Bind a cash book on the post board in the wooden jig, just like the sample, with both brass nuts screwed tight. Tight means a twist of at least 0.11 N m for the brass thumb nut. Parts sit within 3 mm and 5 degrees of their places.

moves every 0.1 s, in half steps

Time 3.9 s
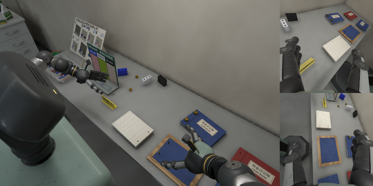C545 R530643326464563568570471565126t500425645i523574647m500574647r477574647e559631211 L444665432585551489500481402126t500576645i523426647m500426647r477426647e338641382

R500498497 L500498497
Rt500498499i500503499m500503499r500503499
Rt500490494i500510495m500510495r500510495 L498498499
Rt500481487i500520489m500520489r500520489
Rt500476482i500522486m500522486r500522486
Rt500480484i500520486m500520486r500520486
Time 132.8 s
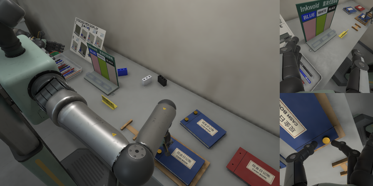C545 R519708358500600500405500467032t500469644i523601630m500519645r477602629e493608296 L359659507585551490496487401126t500576645i523426647m500426647r477426647e267642451

R500514500t500502501m500508502
R499514502i500502498r500499501
R497512500i500502498
R498506499
hold
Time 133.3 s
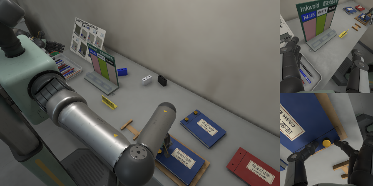C545 R519711358500600500405500468038t500471645i523598633m500526647r477603629e493610296 L358659507585551490496487401126t500576645i523426647m500426647r477426647e267642451

Ri500502498
Ri500505496m500501500
Rt500502500m500498500
R497500497t500505500m500495500
R497498497t500509500m500491500
Rt500511500m500490500
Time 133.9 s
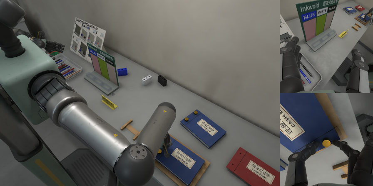C545 R519711358500600500405500468030t500474645i523601631m500522647r477603629e493609296 L359659507585551490496487401126t500576645i523426647m500426647r477426647e267642451

Rt500506499i500501499m500492498
Rt500515495i500498501m500479492r500497503
Rt500522490i500495504m500468483r500494505
Rt500523489i500493505m500467482r500492506
Ri500495504r500494505
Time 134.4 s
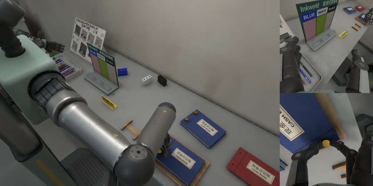C545 R519711358500600500405500468015t500482644i523594637m500515645r477597634e493610296 L359659507585551490496487401126t500576645i523426647m500426647r477426647e267642451

Rt500517493i500496503m500475488r500494505
Rt500510497i500497502m500484494r500493505
Rt500509497m500486495
hold
Rr500496502
Ri500499500r500496502
Rt500509497r500496502
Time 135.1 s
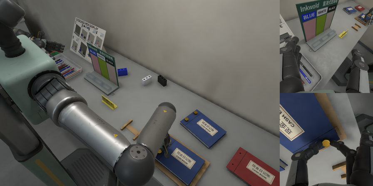C545 R519711358500600500405500468016t500481644i523588641m500516646r477587641e493610296 L359659507585551490496487401126t500576645i523426647m500426647r477426647e267642451

Ri500498501m500486495r500495502
Ri500496502r500495502
hold
Ri500496502r500496502
R500498500500502500500i500496502m500487495
R500498500500516500500
R500498497500532500500t500508497i500497501
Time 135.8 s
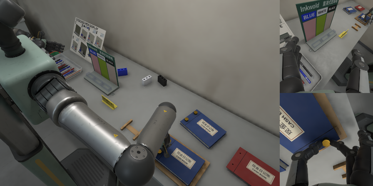C545 R519711358500600500404500472017t500481644i523581644m500516646r477578645e493610296 L359659507585551490496487401126t500576645i523426647m500426647r477426647e267642451

R500498497500538500500
R498498499500540500500i500498501
R498498499500540500500
R498498499500540500500
R498498499498538499500i500499500
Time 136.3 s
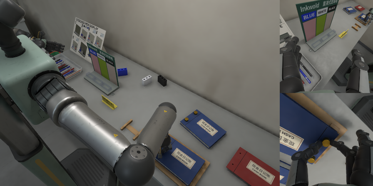C545 R519711358499600500400499509017t500481644i523578645m500516646r477577645e493609296 L359659507585551490496487401126t500576645i523426647m500426647r477426647e267642451

R498498499498536499500
R498498499500522500500
hold
hold
R498498499500518500500t500510496m500484493
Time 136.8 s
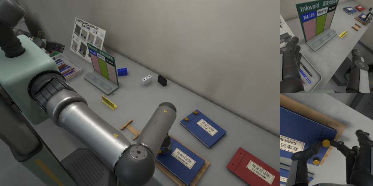C545 R519711358500600500403500526017t500481644i523577645m500516646r477577645e493610296 L359659507585551490496487401126t500576645i523426647m500426647r477426647e267642451

R498498499500536500500t500513495m500481491
R498498499500544500500t500514495m500479491
R498498499500542500500m500479491
R498498499500526500500t500515494m500478490
hold
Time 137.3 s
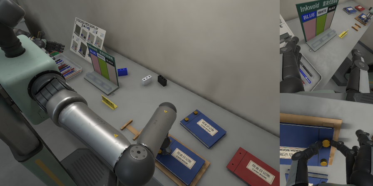C545 R519711358499600500417499555016t500482644i523578645m500515646r477577645e493610296 L359659507585551490496487401126t500576645i523426647m500426647r477426647e267642451

Rt500516494m500476489
Rt500518492m500474487
R498498499500504500500t500519492m500472486
R498498499498520499500
R498498499498536499500
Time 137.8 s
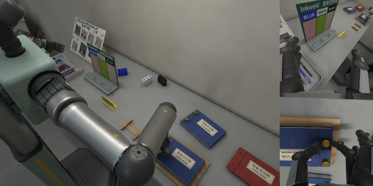C545 R519711358500600500423500564015t500482644i523578645m500515646r477577645e494610296 L359659507585551490496487401126t500576645i523426647m500426647r477426647e267642451

R498498499500544500500t500518492m500473486
R498498499501544498500
R498498499501546498500
R498498499500544500500
R498498499500544500500
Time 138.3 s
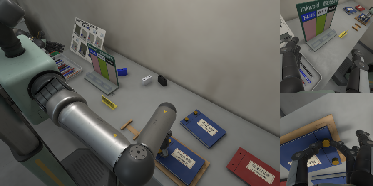C545 R519711358500600500455500589015t500482644i523578645m500515646r477577645e493609296 L359659507585551490496487401126t500576645i523426647m500426647r477426647e267642451

R498498499500542500500
R498498499500526500500
R498498499500510500500
hold
hold
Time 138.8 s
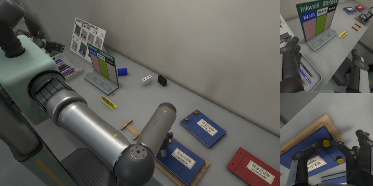C545 R519711358500600501470499595015t500482644i523578645m500515646r477577645e493609296 L359659507585551490496487401126t500576645i523426647m500426647r477426647e267642451

R500498500500512500500
R500498500500522500500
R498498499500526500500
R498498499498526499500
R498498499498518499500
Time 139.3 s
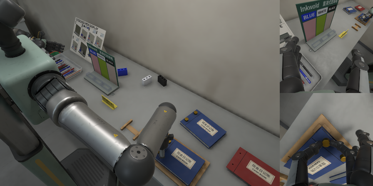C545 R519711358500600500489500599015t500482644i523578645m500515646r477577645e493610296 L359659507585551490496487401126t500576645i523426647m500426647r477426647e267642451

R498498499500506500500
hold
hold
R498498499500498500500t500509497m500486495
R498498499500496500500t500499500m500499500
